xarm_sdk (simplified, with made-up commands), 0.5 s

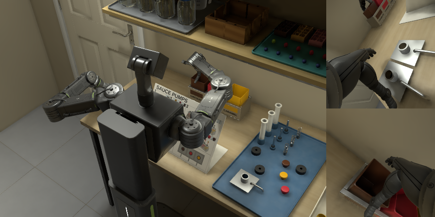R 623 106 149, -2 4 -100, 100 1 -2, 81, tips 13 -31 89, 18 110 90, 4 111 91, -10 111 88, -26 105 70. L 254 472 78, 1 0 -100, -87 49 -1, 81, tips 12 31 88, 18 -111 90, 3 -110 91, -11 -111 88, -26 -105 69. Base. Camera -767 -805 1391, 56 50 -66, 62 -78 -6
right.set_servo_cartesian([623.2, 106.5, 148.6, -179.0, -2.0, 90.4])
right.set_gripper_position(850)
right.move_thumb(12.7, -31.4, 88.7)
right.move_index(17.6, 110.2, 89.7)
right.move_middle(3.6, 110.6, 90.6)
right.move_ring(-10.4, 110.9, 87.6)
right.move_little(-25.7, 104.8, 70.3)
left.set_servo_cartesian([253.6, 471.9, 78.1, -179.5, 0.1, -119.3])
left.set_gripper_position(850)
left.move_thumb(12.5, 31.1, 88.3)
left.move_index(18.2, -110.6, 89.9)
left.move_middle(3.4, -110.4, 90.5)
left.move_ring(-10.8, -110.8, 87.6)
left.move_little(-25.9, -105.3, 69.5)
base.move(0.0, 0.0, 0.0)

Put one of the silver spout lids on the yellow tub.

right.set_servo_cartesian([620.7, 90.4, 190.4, -180.2, 0.0, 97.1])
right.move_thumb(12.8, -31.7, 88.4)
right.move_index(17.5, 110.3, 89.7)
right.move_middle(3.6, 110.6, 90.5)
right.move_ring(-10.4, 111.0, 87.5)
right.move_little(-26.0, 105.9, 69.7)
left.set_servo_cartesian([253.6, 472.0, 78.0, -179.6, 0.1, -119.3])
left.move_thumb(12.8, 31.0, 88.2)
left.move_middle(3.5, -110.8, 90.3)
left.move_ring(-10.8, -110.6, 87.8)
left.move_little(-25.9, -105.1, 70.6)
base.move(-0.1, 0.0, 0.0)
